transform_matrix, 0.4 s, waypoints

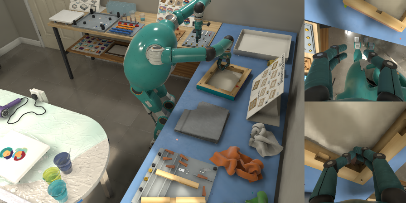R 498 104 833, -7 -4 -100, -95 -29 8, 0, tips 0 -7 145, 12 4 145, -12 10 147. L 293 137 1052, 0 1 -100, -1 -100 -1, 40, tips 0 29 146, 12 -28 147, -12 -28 147. Base. Camera 445 -1629 2027, -22 71 -67, 97 24 -7
right matrix: 0.293 -0.954 -0.066 0.498 -0.956 -0.291 -0.043 0.104 0.022 0.076 -0.997 0.833; gripper: 0.000; thumb: 0.000 -0.007 0.145; index: 0.012 0.004 0.145; middle: -0.012 0.010 0.147
left matrix: 1.000 -0.007 0.004 0.293 -0.007 -1.000 0.007 0.137 0.004 -0.007 -1.000 1.052; gripper: 0.040; thumb: 0.000 0.029 0.146; index: 0.012 -0.028 0.147; middle: -0.012 -0.028 0.147
base: 0.000 0.000 0.000

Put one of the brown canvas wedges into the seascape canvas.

right matrix: 0.294 -0.954 -0.067 0.498 -0.956 -0.291 -0.042 0.103 0.021 0.076 -0.997 0.833; gripper: 0.013; thumb: 0.000 -0.016 0.145; index: 0.012 0.014 0.147; middle: -0.012 0.014 0.147
left matrix: 1.000 -0.007 0.005 0.293 -0.007 -1.000 0.007 0.137 0.004 -0.007 -1.000 1.052
